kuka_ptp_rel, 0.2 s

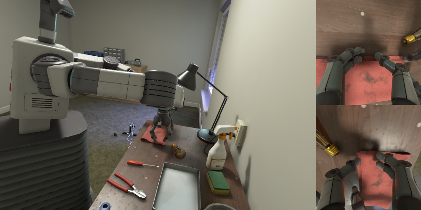R joints 105 49 -115 94 -88 69 86, 543 -234 797, -1 0 -100, -73 68 1, 36, tips 0 -27 145, 12 26 147, -12 26 147. L joints 96 -4 -114 47 -65 47 -93, 653 -180 804, 15 -40 -90, -73 -66 17, 29, tips 0 24 146, 12 -22 147, -12 -23 146. Torso joints 204. Camera 49 -885 1297, 54 77 -35, 83 -54 9

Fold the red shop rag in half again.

R: PTP_REL {A1 -0.89, A2 -0.49, A3 0.19, A4 -1.39, A5 0.23, A6 -0.92, A7 0.43}
R: GRIP(36.0)
L: PTP_REL {A1 -0.57, A2 -0.58, A3 -0.07, A4 -0.86, A5 -0.02, A6 -0.17, A7 -0.25}
L: GRIP(29.8)
